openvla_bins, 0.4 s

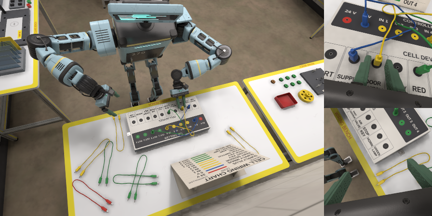R -256 -17 942, 41 42 81, 0 89 -46, 110. L 131 -12 1128, 20 95 24, -95 25 -20, 28. Base. Camera 1056, 7 -46 -88

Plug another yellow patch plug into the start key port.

128 128 128 128 128 128 255 127 100 115 132 122 128 64 128 128 128
